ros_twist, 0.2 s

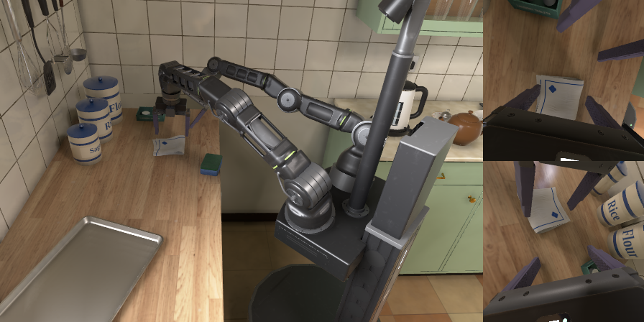R 760 78 62, 27 55 -79, 68 47 56, 110. L 693 179 60, 11 -4 -99, -72 -70 -5, 105. Camera -315 967 824, 52 -63 -58, -75 -66 5

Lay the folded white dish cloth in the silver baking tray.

right_twist: {linear: {x: 0.000, y: 0.000, z: 0.000}, angular: {x: 0.00, y: 0.00, z: 0.00}}
right_gripper: {position: 0.110}
left_twist: {linear: {x: -0.116, y: 0.079, z: 0.072}, angular: {x: -0.08, y: 0.08, z: 0.00}}
left_gripper: {position: 0.105}
